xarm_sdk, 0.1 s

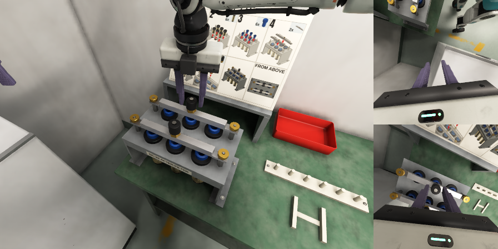R 517 11 269, 8 -2 -100, -15 -99 0, 44. L 400 392 389, 0 0 -100, -100 -5 0, 38. Base. Head 3 49. Camera 147 4 592, 65 4 -76, 5 -100 0
right.set_servo_cartesian([517.3, 10.9, 269.1, 179.8, -4.9, -8.5])
right.set_gripper_position(295)
left.set_servo_cartesian([400.3, 392.4, 388.7, -180.0, 0.2, -87.1])
left.set_gripper_position(255)
base.move(0.0, 0.0, 0.0)
head.move(3.1, 49.3)

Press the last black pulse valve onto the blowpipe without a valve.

right.set_servo_cartesian([517.0, 10.9, 268.7, 179.7, -4.8, -8.4])
left.set_servo_cartesian([400.4, 392.5, 388.7, -180.0, 0.2, -87.1])
base.move(0.0, -0.1, 0.0)
head.move(3.3, 49.3)
